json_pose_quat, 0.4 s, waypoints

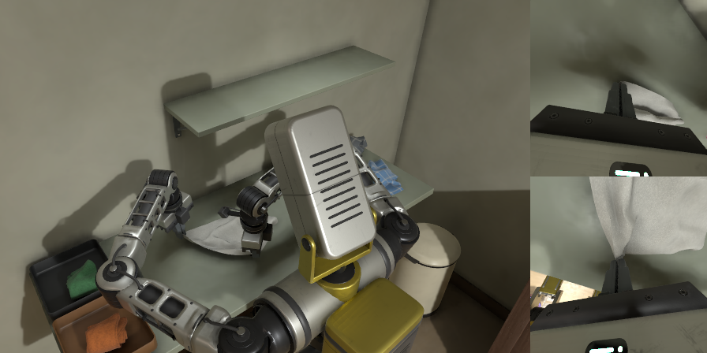R 336 -42 44, 9 -12 -99, 63 -76 15, 2. L 532 77 43, 4 -14 -99, 29 -94 15, 2. Base. Camera -303 468 917, 61 -52 -60, -65 -76 0
{"right": {"position": [0.336, -0.042, 0.044], "rotation": [0.071, 0.937, 0.340, 0.025], "gripper": 0.002}, "left": {"position": [0.532, 0.077, 0.043], "rotation": [0.073, 0.986, 0.150, 0.011], "gripper": 0.002}, "base": [0.000, 0.000, 0.000]}

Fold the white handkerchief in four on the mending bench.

{"right": {"position": [0.348, -0.058, 0.077], "rotation": [0.130, 0.914, 0.380, 0.053], "gripper": 0.005}, "left": {"position": [0.528, 0.087, 0.077], "rotation": [0.134, 0.960, 0.242, 0.035], "gripper": 0.000}}
